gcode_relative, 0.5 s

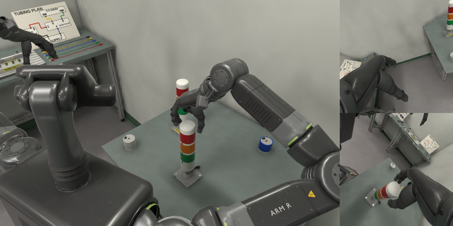R 381 -78 250, 0 0 -100, 6 100 0, 61, tips 15 9 125, 24 85 126, 6 83 126, -10 40 65, -22 39 59. L 338 501 359, 0 0 -100, -100 0 0, 96, tips 15 12 123, 21 -106 124, 4 -106 125, -13 -107 122, -28 -104 102. Base. Camera -108 -324 732, 66 42 -62, 50 -86 -5

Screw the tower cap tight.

T1 G91 G1 X-0.6 Y-0.2 Z0.0 A-0.1 B-0.2 C-14.4 S29.7
T1 M100 (thumb) 0.8 8.8 -1.2
T1 M100 (index) -0.2 -7.7 -0.7
T1 M100 (middle) -0.1 -7.6 -1.8
T1 M100 (ring) 0.1 0.1 0.1
T2 G91 G1 X-0.1 Y0.1 Z0.0
